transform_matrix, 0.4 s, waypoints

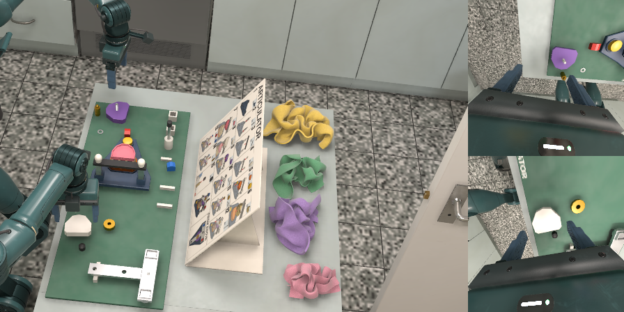R 373 -174 78, 0 0 -100, 99 12 0, 80. L 395 297 122, 0 0 -100, -14 -99 0, 90. Base. Camera 672 -1226 1543, 4 66 -75, 99 6 10
right matrix: -0.118 0.993 0.001 0.373 0.993 0.118 0.004 -0.174 0.004 0.001 -1.000 0.078; gripper: 0.080
left matrix: 0.991 -0.136 0.000 0.395 -0.136 -0.991 0.000 0.297 0.000 0.000 -1.000 0.122; gripper: 0.090
base: 0.000 0.000 0.000

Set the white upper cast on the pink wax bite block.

right matrix: -0.127 0.992 0.001 0.374 0.992 0.127 0.004 -0.174 0.004 0.001 -1.000 0.069; gripper: 0.083
left matrix: 0.991 -0.136 0.000 0.395 -0.136 -0.991 0.000 0.298 0.000 0.000 -1.000 0.122
